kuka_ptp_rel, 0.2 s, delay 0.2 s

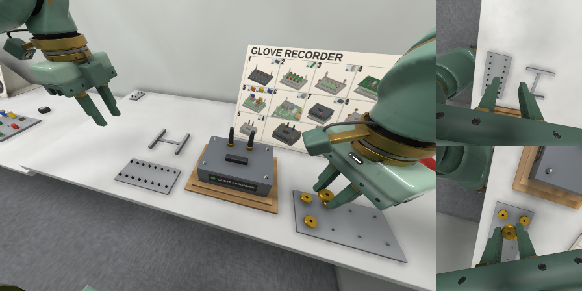R joints 142 39 -102 127 -94 100 -68, 412 -136 934, 0 -1 -100, 87 50 -1, 23. L joints 149 71 -103 114 164 -136 7, 449 352 992, 0 0 -100, 100 0 0, 32. Torso joints 151. Base. Camera 237 22 1183, 68 19 -70, 27 -96 0

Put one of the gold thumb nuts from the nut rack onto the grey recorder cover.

R: PTP_REL {A1 -0.47, A2 -5.02, A3 1.06, A4 -4.50, A5 0.60, A6 0.24, A7 0.59}
R: GRIP(18.5)
